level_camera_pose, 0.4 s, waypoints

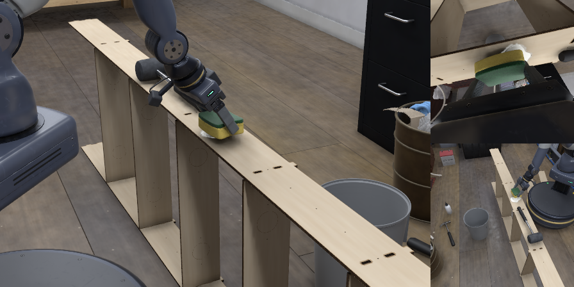R 4 543 1323, 46 84 28, -52 1 85, 81. Camera 1078, -1 41 91, 100 1 0
R501636581546584528448501585081

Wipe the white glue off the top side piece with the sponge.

R490638596542584533438500579080
